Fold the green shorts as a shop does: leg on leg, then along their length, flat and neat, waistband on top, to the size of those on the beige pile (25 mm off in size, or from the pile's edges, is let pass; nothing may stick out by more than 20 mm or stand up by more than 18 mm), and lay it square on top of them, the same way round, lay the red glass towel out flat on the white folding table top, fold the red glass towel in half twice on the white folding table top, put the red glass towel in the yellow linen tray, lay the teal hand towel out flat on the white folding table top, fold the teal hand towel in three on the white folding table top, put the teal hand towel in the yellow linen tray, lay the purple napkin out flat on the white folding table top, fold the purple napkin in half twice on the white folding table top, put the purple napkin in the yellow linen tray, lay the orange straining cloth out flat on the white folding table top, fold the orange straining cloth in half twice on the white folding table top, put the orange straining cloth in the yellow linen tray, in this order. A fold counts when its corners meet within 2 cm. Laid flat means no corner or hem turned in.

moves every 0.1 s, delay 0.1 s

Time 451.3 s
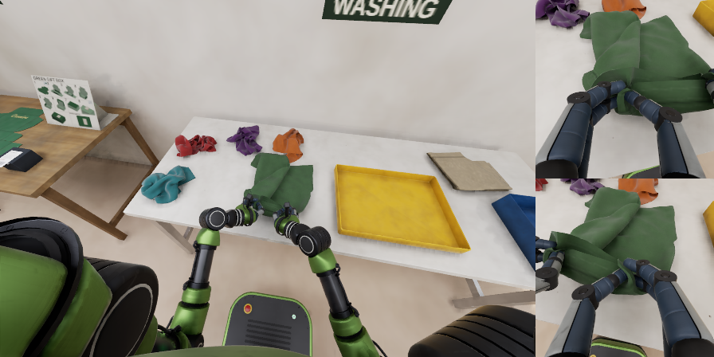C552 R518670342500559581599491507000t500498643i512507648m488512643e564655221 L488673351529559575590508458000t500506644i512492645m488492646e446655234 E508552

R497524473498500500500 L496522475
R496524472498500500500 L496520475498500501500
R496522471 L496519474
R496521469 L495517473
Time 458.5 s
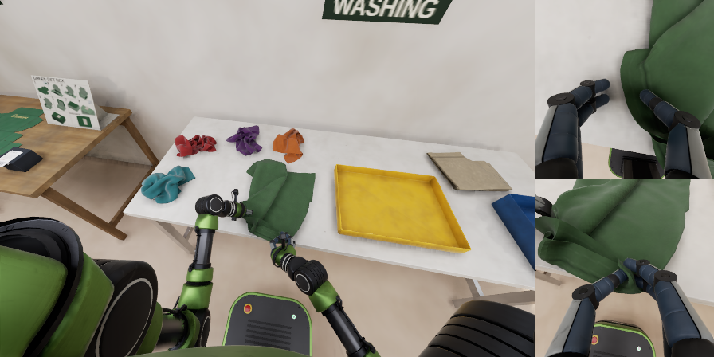C552 R515686321499561579599491508000t500499643i512507648m488512643e578649205 L468691352500591541600503492042t500530646i512471647m488471647e448657246 E508552

L500499499
hold
hold
hold
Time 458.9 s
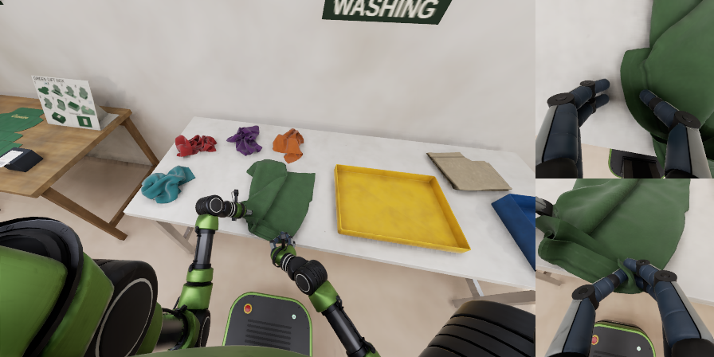C552 R515686321499561579599491508000t500499643i512507648m488512643e578649205 L468691352500591541600504492042t500530646i512471647m488471646e448657247 E508552

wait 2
Lt500498500i500502500m500501500
Lt500495500i500505500m500505500
Lt500495500
Lt500495500i500505500m500505500
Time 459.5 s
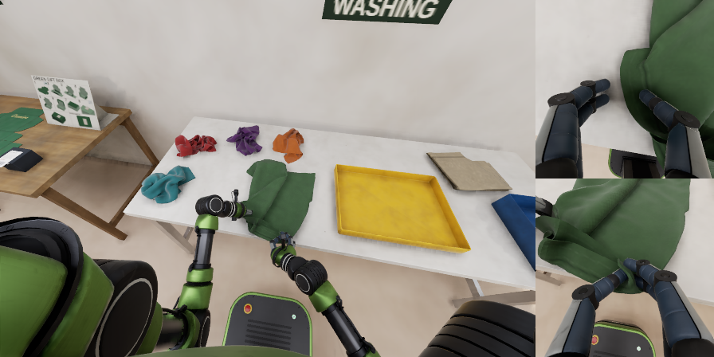C552 R515686321499561579599491508000t500499643i512507648m488512643e578649205 L468691352500591541600503492039t500528646i512473647m488472646e448657246 E508552

Lt500495500i500505500m500505500
Lt500495500i500505500m500504500
Lt500495500i500505500m500504500
Lt500495500i500505500m500504500
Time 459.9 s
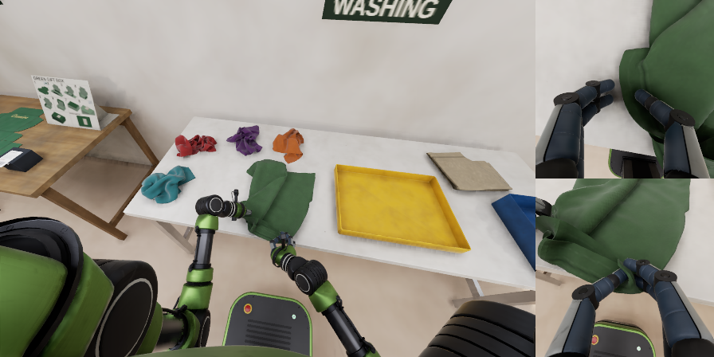C552 R515686321499561579599491508000t500499643i512507648m488512643e578649205 L468691352500591541600503492027t500522646i512479647m488478646e448657246 E508552

Lt500495500i500505500m500504500
Lt500495500i500505500m500504500
Lt500495500i500505500m500504500
Lt500495500i500505500m500504500
